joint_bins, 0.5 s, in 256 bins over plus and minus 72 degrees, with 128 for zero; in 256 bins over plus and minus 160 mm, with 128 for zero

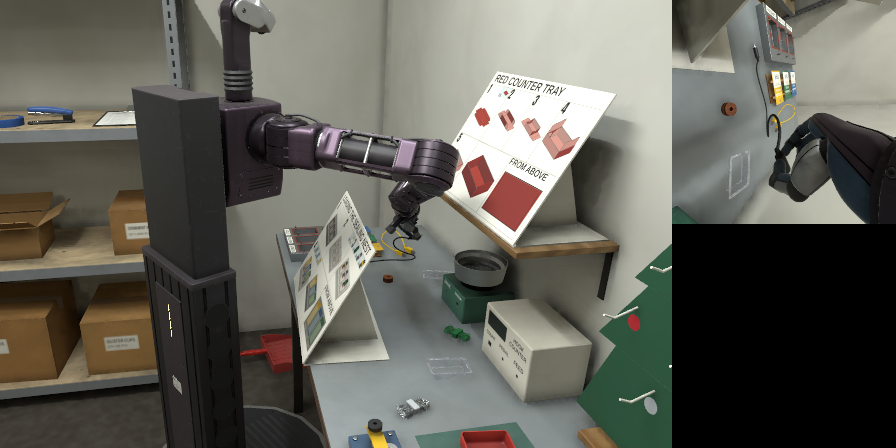R joints 90 67 -124 123 22 -26 10, 457 -198 155, 55 -21 -81, 27 96 -7, 3, tips 16 28 91, 15 48 92, 5 38 52, -9 36 47, -18 35 42. Torso joints 692. Base. Camera -597 -1087 705, 61 71 -35, 76 -65 1

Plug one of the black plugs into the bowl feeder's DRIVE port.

94 136 145 122 92 125 155 2 127 128 128 128 128 128 128 128 129 128 128 128 128 128 128 128 128 128 128
